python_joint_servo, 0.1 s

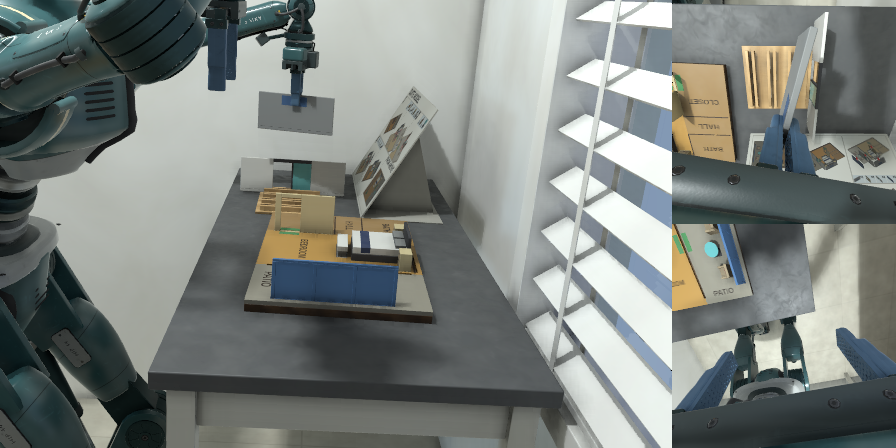R joints 110 41 -65 116 -57 115 -95, 316 -155 379, 0 0 -100, 0 -100 0, 110. L joints 90 81 -72 79 -94 108 -15, 401 566 251, 0 1 -100, 22 97 1, 5. Torso joints 385. Base. Camera 426 -1091 487, 5 95 -31, 100 -3 7
right.servo_j([1.911, 0.721, -1.137, 2.023, -1.003, 2.012, -1.651])
right.gripper.move(0.110)
left.servo_j([1.575, 1.414, -1.250, 1.384, -1.641, 1.889, -0.268])
left.gripper.move(0.005)
torso.move(0.385)
base.move(0.000, 0.000, 0.000)

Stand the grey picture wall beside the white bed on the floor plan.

right.servo_j([1.906, 0.724, -1.139, 2.029, -1.008, 2.007, -1.651])
left.servo_j([1.625, 1.403, -1.248, 1.515, -1.592, 1.947, -0.225])
left.gripper.move(0.000)
torso.move(0.388)
